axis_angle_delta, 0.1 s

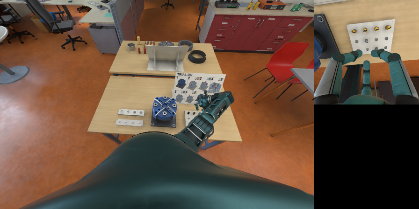R 451 -375 168, 0 0 -100, -71 -71 0, 26, tips 0 -21 153, 19 11 153, -18 10 152. Camera 98 -7 881, 52 -5 -85, -9 -100 0

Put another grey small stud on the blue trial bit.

position: 0.0 0.0 -2.1; gripper: 2.6; thumb: 0.0 0.0 0.0; index: 0.0 0.0 0.0; middle: 0.0 0.0 0.0
